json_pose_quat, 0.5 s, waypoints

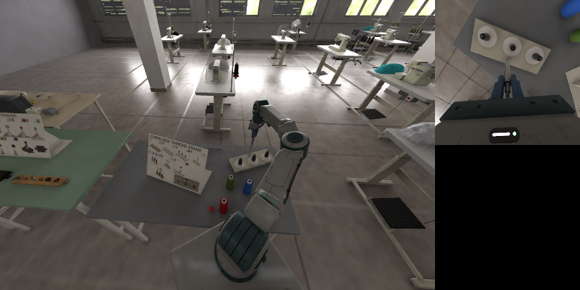R 555 -455 223, 0 0 -100, -29 96 0, 15. Base. Head -27 44. Camera -3 112 867, 64 -33 -70, -46 -89 0
{"arm": {"position": [0.555, -0.455, 0.223], "rotation": [0.002, -0.147, 0.989, 0.000], "gripper": 0.015}, "base": [0.000, 0.000, 0.000], "head": [-0.473, 0.770]}

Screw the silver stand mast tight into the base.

{"arm": {"position": [0.555, -0.454, 0.224], "rotation": [0.002, -0.159, 0.987, 0.000], "gripper": 0.030}, "head": [-0.472, 0.770]}
